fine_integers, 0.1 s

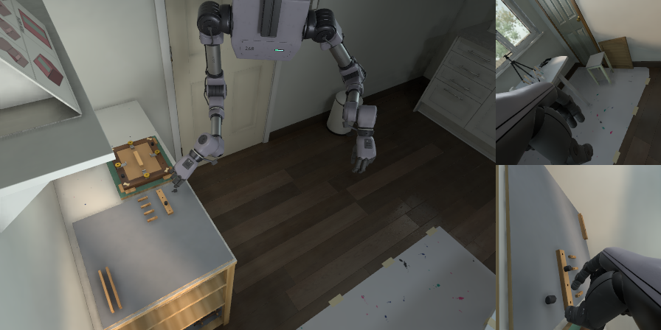R 404 -361 74, -7 -54 -84, 92 -35 15, 13, tips 15 27 124, 22 66 126, 5 43 74, -11 40 66, -27 38 60. L 401 401 202, 0 -1 -100, -100 1 0, 34, tips 15 -23 124, 23 -71 125, 5 -71 125, -11 -40 66, -27 -38 60. Base. Camera 1274 -168 1142, -67 9 -73, 4 100 8
40422,-36076,7407,22181,14556,-5123,1309,1512,2670,12443,2218,6626,12561,500,4331,7430,-1129,3987,6591,-2703,3757,5977,40145,40131,20208,22136,-22268,129,3365,1515,-2257,12399,2265,-7119,12524,500,-7125,12510,-1135,-4042,6553,-2710,-3791,5984,0,0,0

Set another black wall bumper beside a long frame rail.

40434,-35947,6582,19425,16226,-5096,1296,1520,2641,12471,2194,6646,12565,500,4332,7440,-1143,4015,6538,-2724,3779,5911,40180,40118,20217,22140,-22271,136,3402,1509,-2267,12399,2275,-7133,12527,500,-7114,12425,-1143,-4040,6562,-2722,-3809,5931,22,2,2
